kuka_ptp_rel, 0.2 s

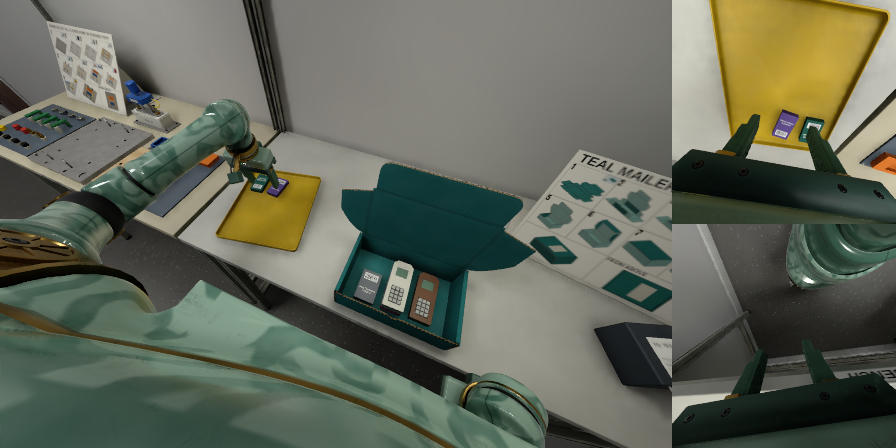R joints -29 11 -20 137 33 -125 65, 184 -213 852, 9 -14 -99, 2 99 -14, 50. L joints 28 55 -22 102 91 -111 65, 458 410 976, 20 2 -98, -13 99 -1, 65. Torso joints 417. Base. Head 24 55. Camera 107 29 1444, 52 23 -82, 40 -91 0

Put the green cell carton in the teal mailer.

L: PTP_REL {A1 1.03, A2 -0.30, A3 1.75, A4 -6.67, A5 -2.41, A6 3.35, A7 -6.89}
